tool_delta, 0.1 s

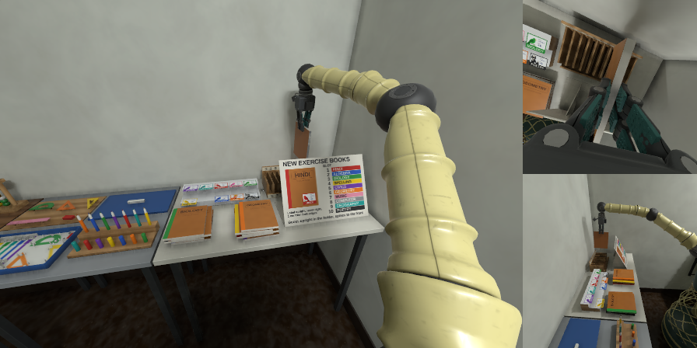R 210 230 939, 5 99 10, 96 -8 26, 11. Base. Head -29 28. Camera 606, 0 47 88, 100 0 0

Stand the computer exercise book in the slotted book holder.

R506529518503496507489 B500500500
